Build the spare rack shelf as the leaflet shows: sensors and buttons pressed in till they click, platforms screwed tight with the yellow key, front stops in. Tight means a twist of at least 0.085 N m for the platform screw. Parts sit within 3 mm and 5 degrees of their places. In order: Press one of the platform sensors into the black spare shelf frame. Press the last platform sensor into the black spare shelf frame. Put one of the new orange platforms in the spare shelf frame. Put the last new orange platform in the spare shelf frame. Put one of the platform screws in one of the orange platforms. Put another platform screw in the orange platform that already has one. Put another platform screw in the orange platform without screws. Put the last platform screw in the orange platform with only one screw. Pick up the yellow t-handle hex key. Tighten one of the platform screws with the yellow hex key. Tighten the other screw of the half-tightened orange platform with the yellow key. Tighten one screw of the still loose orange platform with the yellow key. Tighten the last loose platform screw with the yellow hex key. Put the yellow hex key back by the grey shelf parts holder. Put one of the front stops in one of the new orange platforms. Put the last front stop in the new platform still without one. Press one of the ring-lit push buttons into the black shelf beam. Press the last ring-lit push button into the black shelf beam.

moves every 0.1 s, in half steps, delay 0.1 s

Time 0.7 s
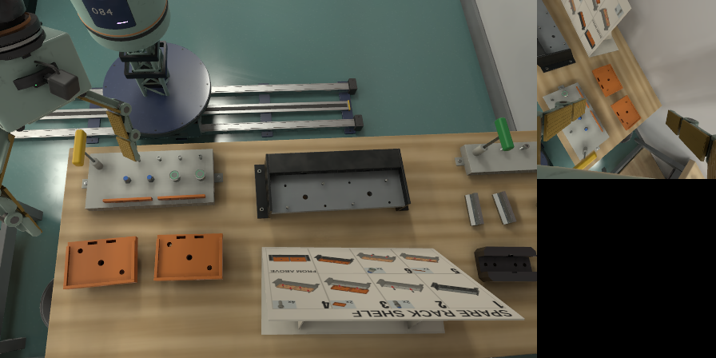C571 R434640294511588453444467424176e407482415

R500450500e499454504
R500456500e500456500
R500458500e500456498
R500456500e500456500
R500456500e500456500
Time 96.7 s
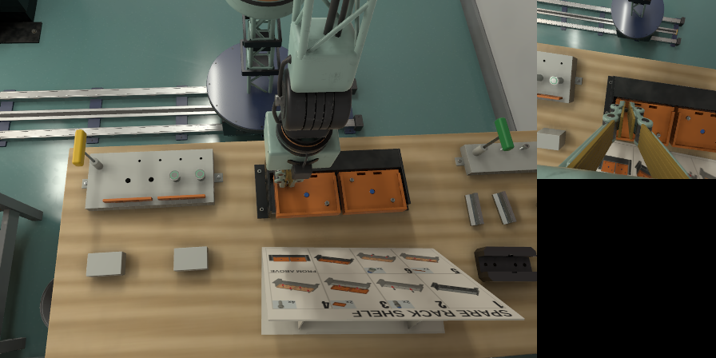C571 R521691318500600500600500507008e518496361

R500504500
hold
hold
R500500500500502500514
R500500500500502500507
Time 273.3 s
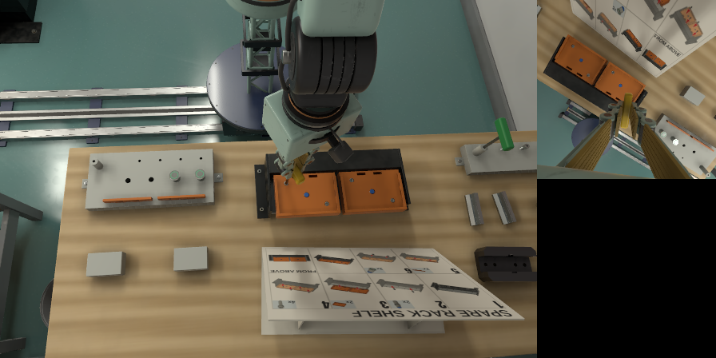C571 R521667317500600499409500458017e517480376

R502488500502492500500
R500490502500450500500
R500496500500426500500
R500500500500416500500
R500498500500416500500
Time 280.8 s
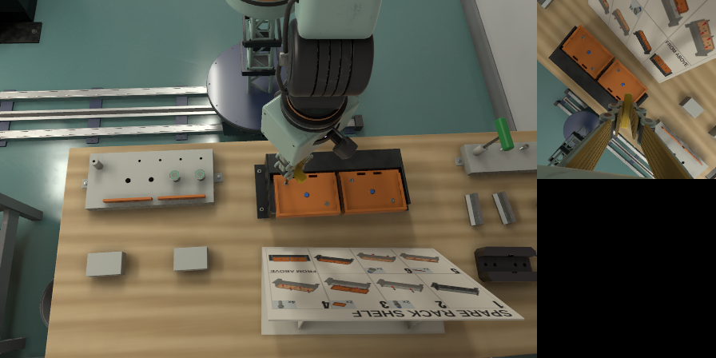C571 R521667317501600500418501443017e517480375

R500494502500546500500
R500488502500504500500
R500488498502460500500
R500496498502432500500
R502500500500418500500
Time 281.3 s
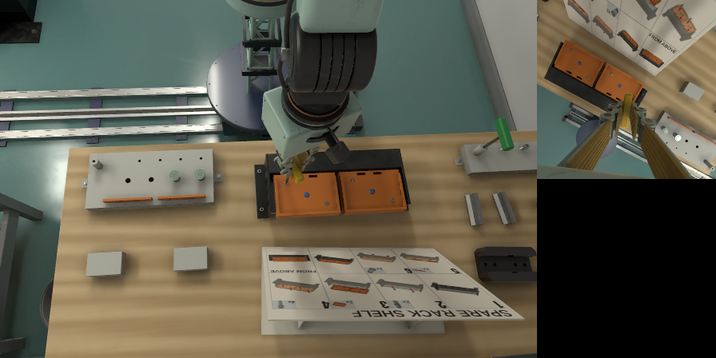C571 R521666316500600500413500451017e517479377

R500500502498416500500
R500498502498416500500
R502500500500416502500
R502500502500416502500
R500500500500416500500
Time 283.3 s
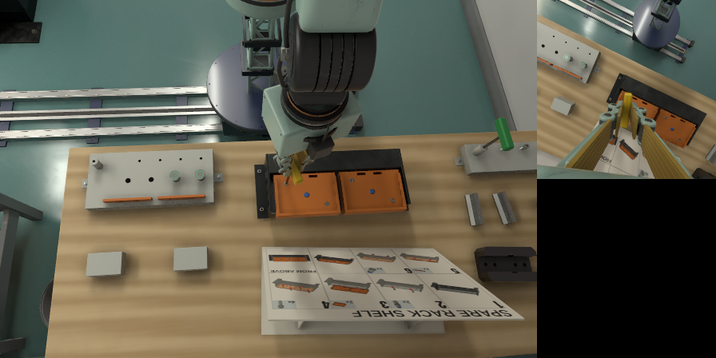C571 R521666317500600500590500544017e517479377

R502500500500416502500
R502500498500414502500
R500500498500414500500
R498500500500414500500
R500500500500414500500
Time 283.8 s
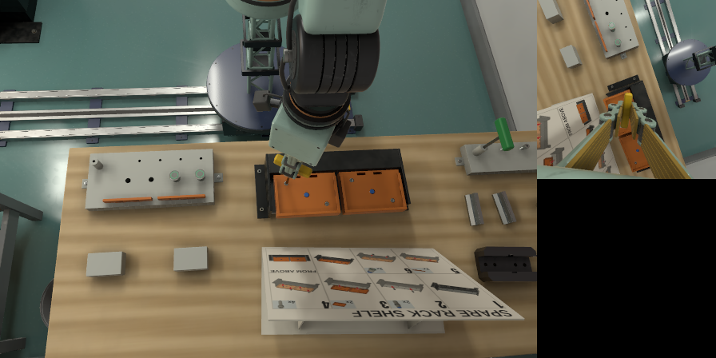C571 R521666317500600500534500594017e517479377

R500500498500416500500
R500498498500414500500
R500500500500414500500
R502500500500414500500
R500500500500416500500
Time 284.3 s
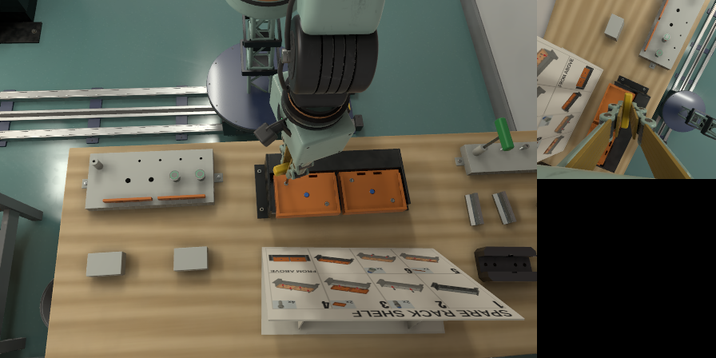C571 R521666317500600500459500591017e517479376

R500500500500422500500
R500506500500452500500
R500512498
R500510498
hold
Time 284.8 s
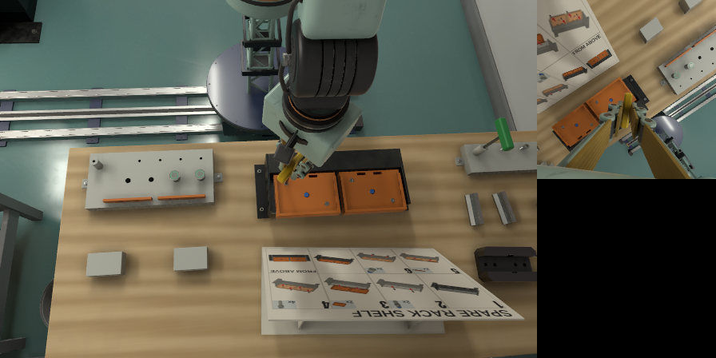C571 R521667316500600500423500564017e517480376

hold
hold
R500500500500532500500
R500500500500566500500
R500500500500584500500
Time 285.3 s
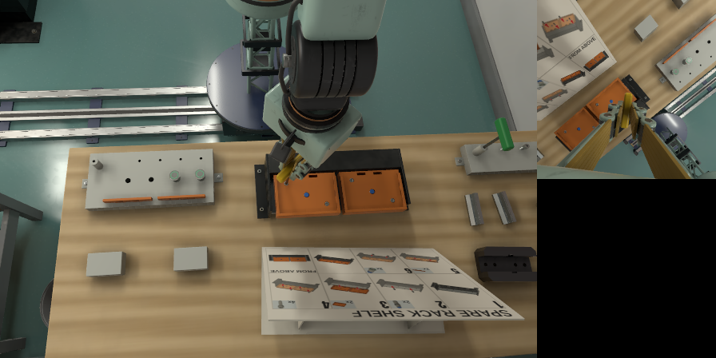C571 R521667316500600500434500575017e517480375

R498500500500582498500
R499500504498582498500
R499500504498584498500
R502500502500584500500
R502500500502582500500
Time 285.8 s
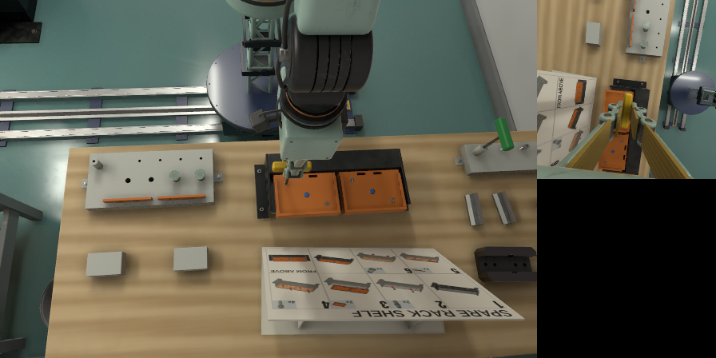C571 R521667317500600498504502600017e516480376

R500500498502584498500
R500500500500584498500
R498500500501584496500
R500500500500584498500
R500500500500584500500
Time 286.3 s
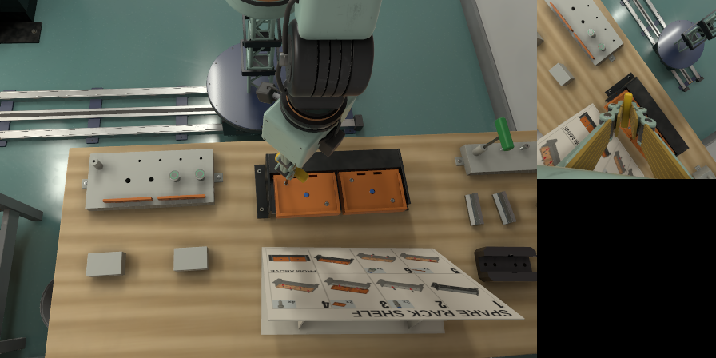C571 R520667317501600500571499570017e516480375

R502500500500584502500
R500500500500584500500
R502500502498584500500
R500500502498584498500
R502500500500584500500
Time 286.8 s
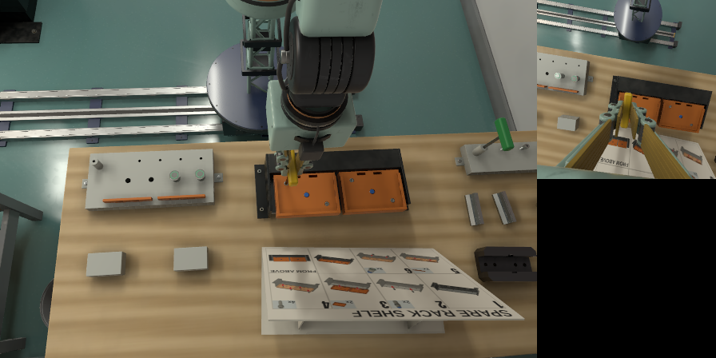C571 R521667317500600499600500501017e517480376

R500500498502584498500
R502500500500582500500
R502500500500584500500
R502500500500584500500
R500500498502584498500
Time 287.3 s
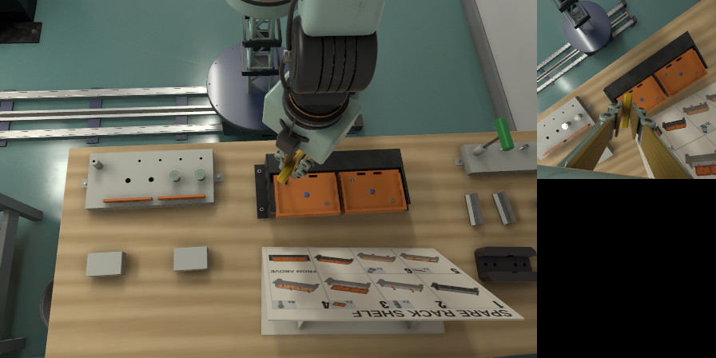C571 R521667317499600499573500432017e517480376

R500500500500584498500
R500500502498584498500
R502500500500584500500
R502500500500584500500
R500500498502584498500
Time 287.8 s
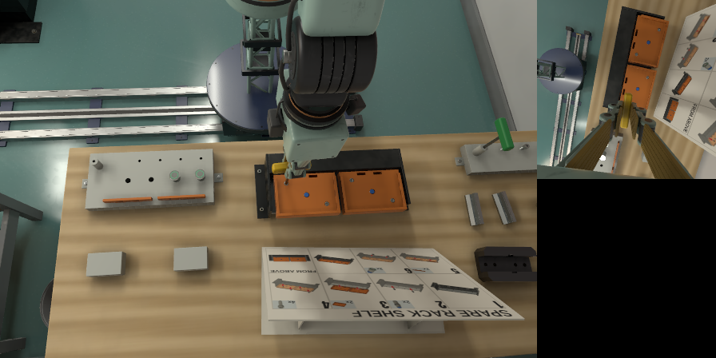C571 R521667317500600499507499400017e517480376

R500500500500584498500
R498500500500584498500
R500500500500584500500
R500500498502584500500
R500500498502584500500
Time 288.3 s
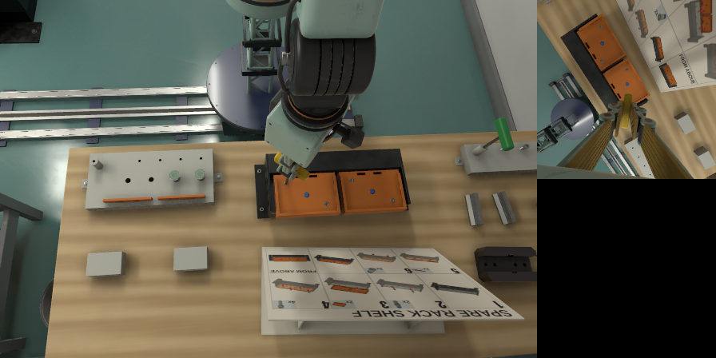C571 R521667317500600500436500423017e517480375

R500500500500578500500
R500500502498560500500
R500500500500542500500
R500500500500526500500
R500500500500516500500
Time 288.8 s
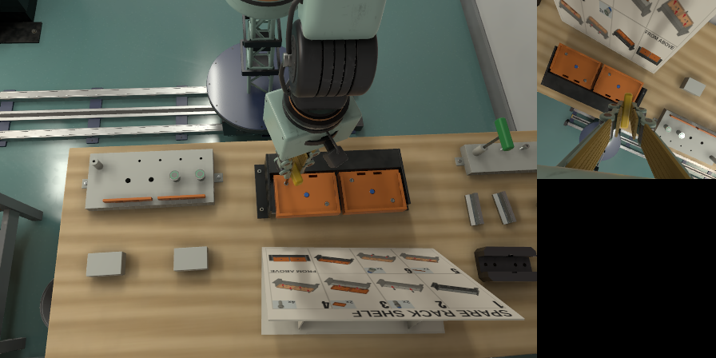C571 R521667316500600500406500466017e517480375

hold
hold
R498500500500504498500
hold
R500500502
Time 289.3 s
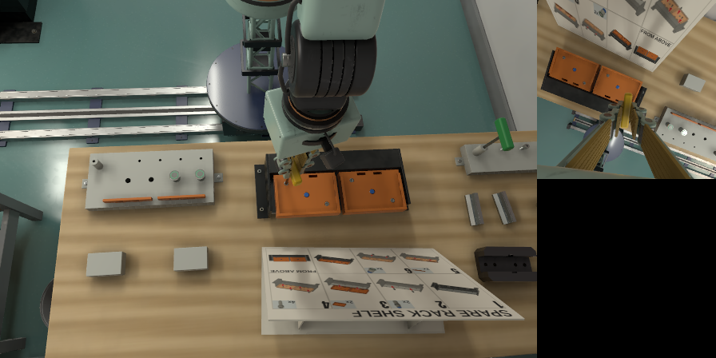C571 R521667316500600500405500469017e517481375

R500500500500500500500
R502498500500492502500
R500496500500486500500
R500490502
R500486502
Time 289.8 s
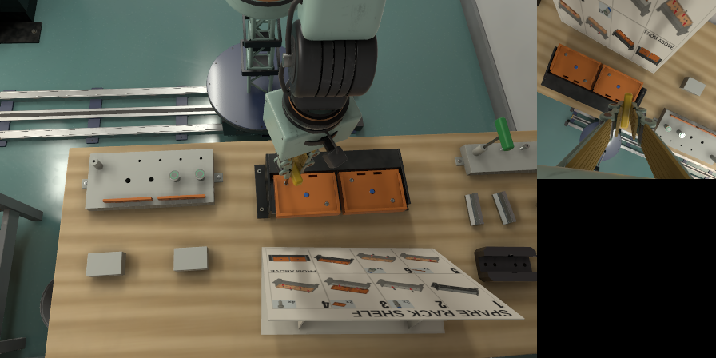C571 R521667317500600500407500463017e517480375

hold
hold
hold
hold
R500490500
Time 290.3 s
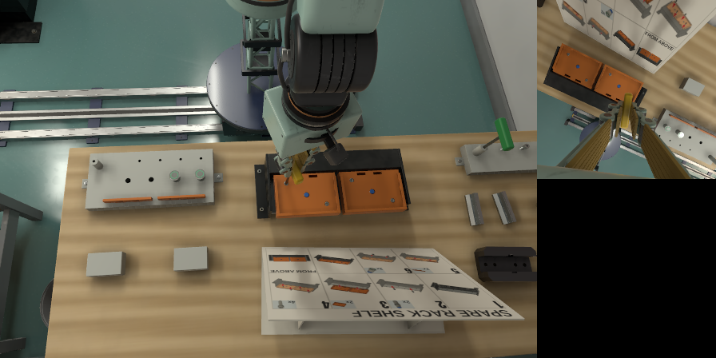C571 R521666317500600500407500463017e517479377

R498480500500496500500
R490468503500480500500
R477466503500460500500
R447470504502448500500
R416480510502448500500
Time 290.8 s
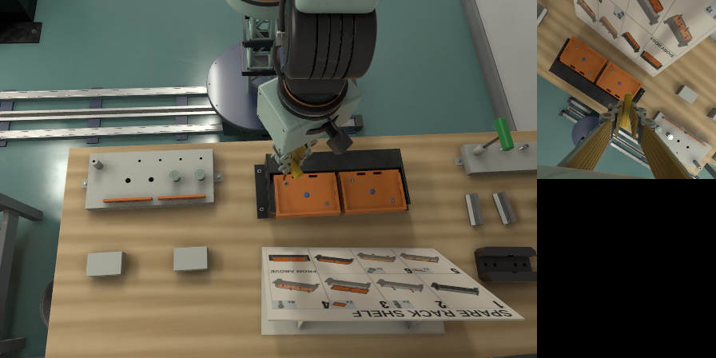C571 R518659317500600499416500446017e515476380

R393490513502448500500
R389496516500448502500
R387500514500448502500
R387502514499448504500
R387500512501448504500
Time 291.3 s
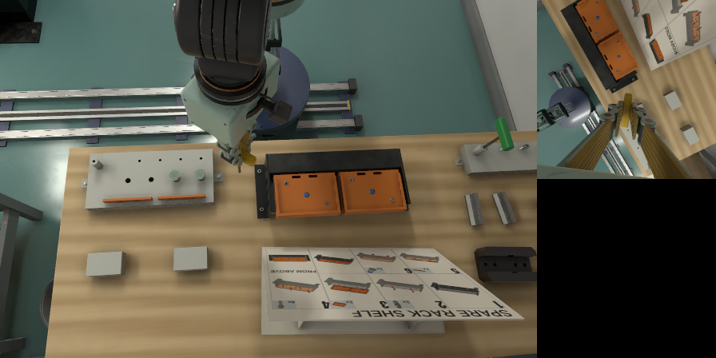C571 R491657320502600499450500413017e499473383

R389500514501448504500
R387500516499446504500
R387502516499446504500
R387500514499448504500
R385500512501448504500
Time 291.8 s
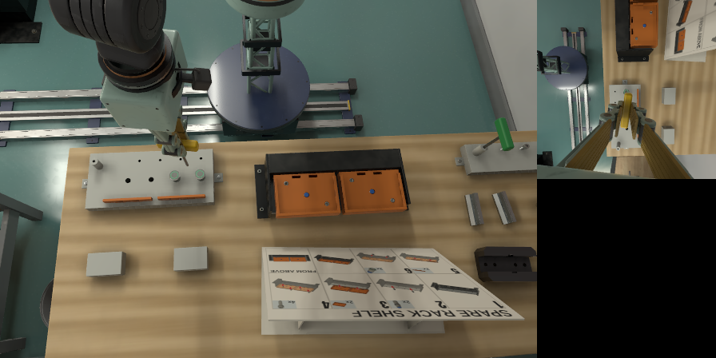C571 R462658324502600499496500400017e480474386

R385500512501448504500
R385500516499448504500
R387500514499448504500
R387500514499448504500
R385504512499448504500
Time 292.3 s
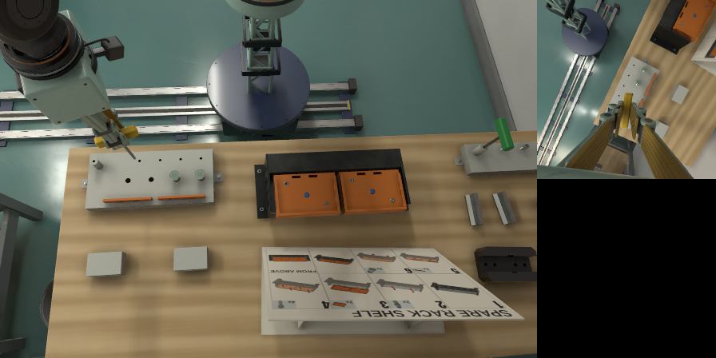C571 R432657327502600500542499409017e463477389

R389508512499448504500
R406526511499448504500
R426546508499450504500
R459554504499468506500
R488546502
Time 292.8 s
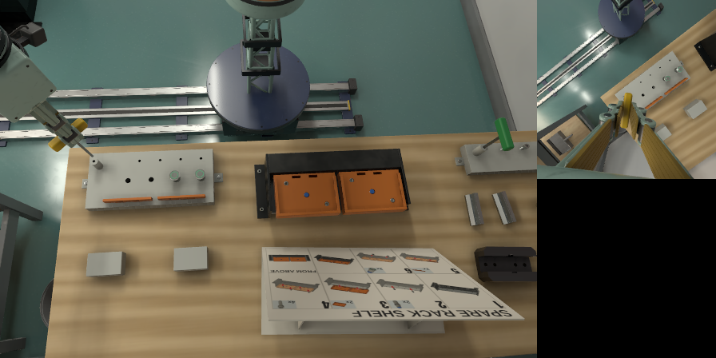C571 R408664330502600500577498437017e446484390

R502526500
hold
hold
hold
R502508498
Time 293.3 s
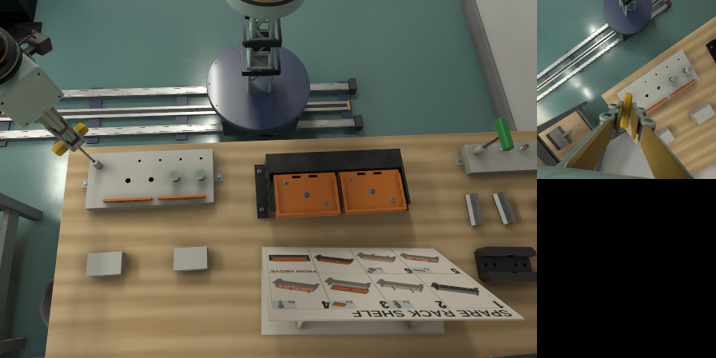C571 R408669330500600500578500438017e444487387

R502514498500494500500
R502514498500466500500
R500508500500438500500
R500502500500426500500
R498502498500430500500
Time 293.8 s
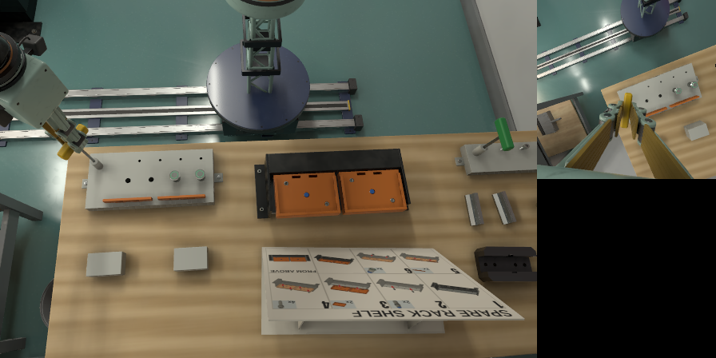C571 R408671330500600500593500464017e444489386

R500502500500438500500
R500502500500450500500
R500500502498470500500
hold
hold
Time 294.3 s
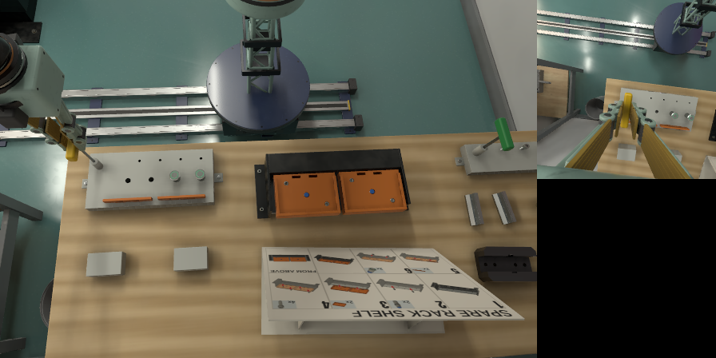C571 R408672330500600500600500506017e444489386

hold
hold
R500502500500498500500
R500504500
R500504500
R500504500
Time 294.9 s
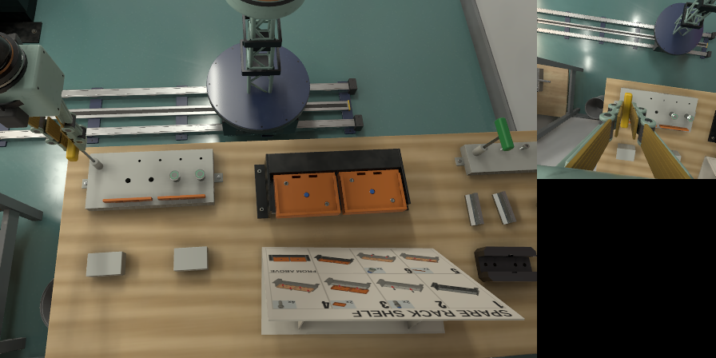C571 R408672330500600499600500507017e443489386

R500506500
R500510500
R500510500
R500510500
R500510500
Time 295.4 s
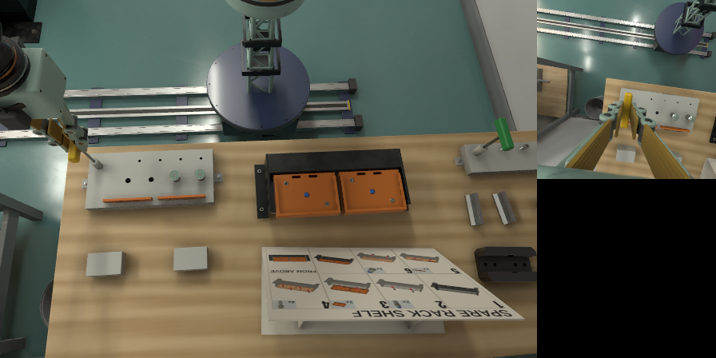C571 R408674330500600499600500507017e443491385

R500510500
R500510500
R500510500
R500510500
R500510500
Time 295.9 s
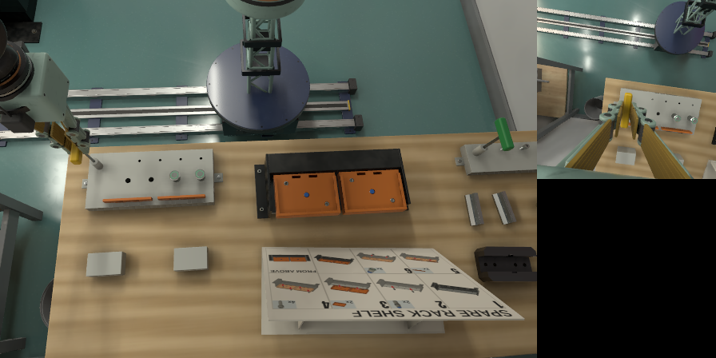C571 R408676330500600499600500507017e442492384

R500510500
R500510500
hold
hold
hold
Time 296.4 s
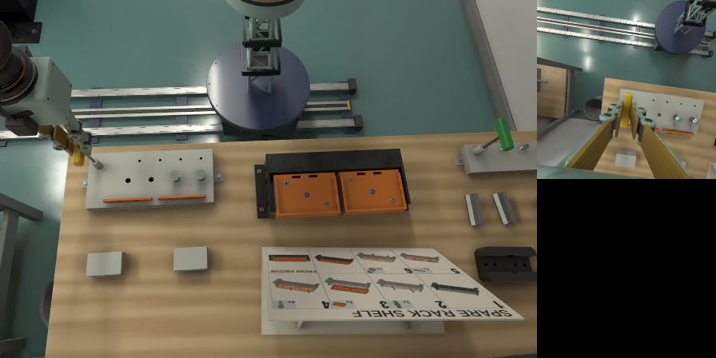C571 R408679330500600499600500507017e441494383

R500500498500500500514
R500500498500500500509
hold
hold
hold
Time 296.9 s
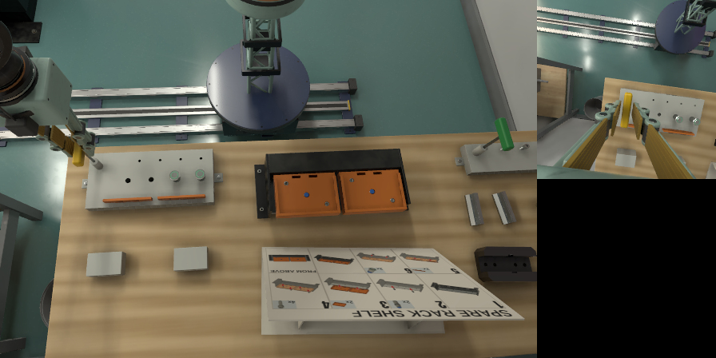C571 R408679330500600499600500507026e441494383

hold
R500500500500500500510
R500498500
R500492500500500500514
R500480500
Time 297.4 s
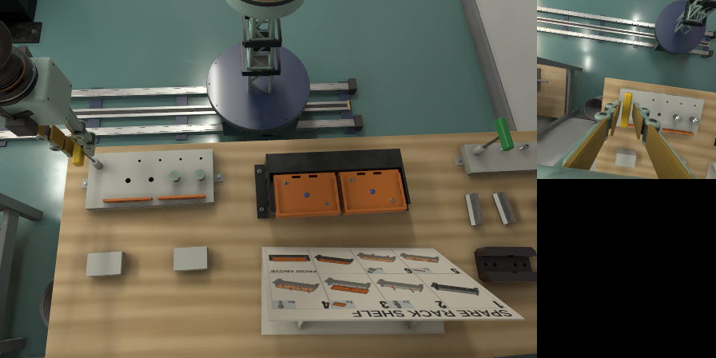C571 R408679330500600499600500507036e441494383

R500470500500500500506
R500462500
R500460500502498500497
R502464498502490500500
R507470493500478498492
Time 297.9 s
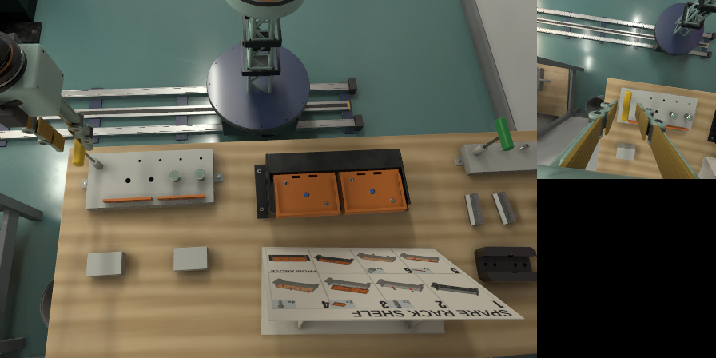C571 R408670330500600500600500508046e444489386

R521482479500468498500
R534490460500460500493
R548498446502450500500
R553500443502442500494
R553502443500440500500
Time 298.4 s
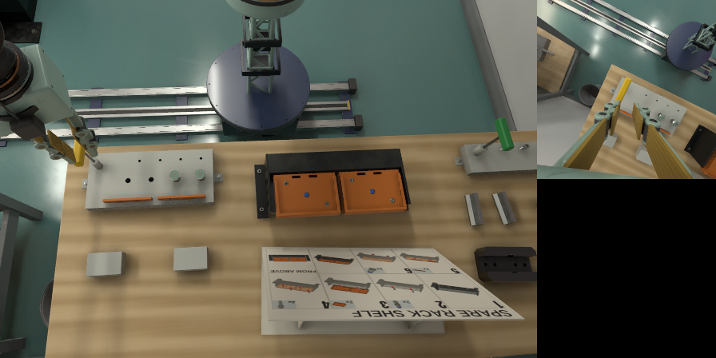C571 R416666321500600500591500542028e450487384

R550502447498442500495
R541510455498442500500
R531524466498440498500
R522546475498440498500
R514566484498440498500
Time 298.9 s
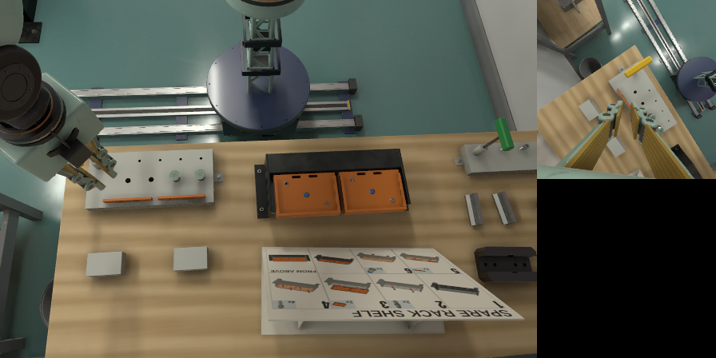C571 R427670310500600501556499583020e457492376

R507578491496440499500
R503584496496442499500
R500582500496442499500
R500578500498446500500
R500560502498464500500
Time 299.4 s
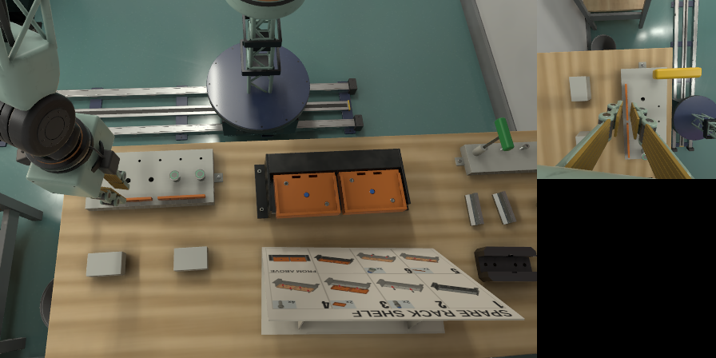C571 R428690308501600501506499600020e454505367

R500540500498482502500
R500522500
R500512500
R500504500498500500500
hold
